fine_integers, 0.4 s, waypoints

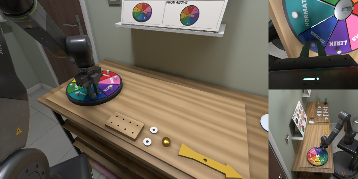R 256 377 54, 0 0 -100, 82 57 0, 23. Base. Camera 241 -153 444, 30 73 -61, 91 -41 -5
25596,37727,5393,-14565,-27824,15,2340,0,0,0

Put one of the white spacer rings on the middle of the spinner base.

25587,37736,6505,-14564,-27828,34,2339,6,-7,0
